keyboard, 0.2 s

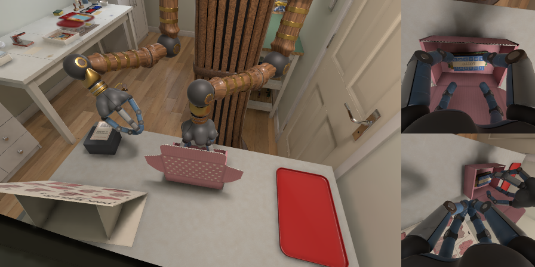R -227 562 508, 58 77 -25, 43 -55 -71, 0, tips 0 -9 180, 8 1 179, -2 9 180, -10 -1 179. L 9 635 454, -1 100 -6, 79 5 61, 98, tips 0 59 179, 58 0 178, 0 -59 178, -59 0 178. Base. Camera 751, 3 75 66, 100 -3 0

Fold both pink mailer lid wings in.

L> r6 w1 x1
